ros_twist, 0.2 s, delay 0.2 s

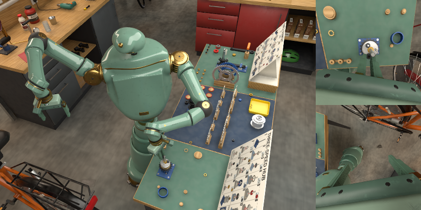R 306 -420 1269, 0 0 -100, 0 -100 0, 110. L 447 66 982, 14 14 -98, 71 -71 0, 12. Base. Camera 1147 38 2143, -68 4 -73, 13 99 -8

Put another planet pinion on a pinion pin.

right_twist: {linear: {x: 0.000, y: 0.000, z: 0.000}, angular: {x: 0.00, y: 0.00, z: 0.00}}
right_gripper: {position: 0.110}
left_twist: {linear: {x: 0.000, y: 0.000, z: 0.000}, angular: {x: 0.00, y: 0.00, z: 0.00}}
left_gripper: {position: 0.007}
cmd_vel: {linear: {x: 0.000, y: 0.000}, angular: {z: 0.00}}
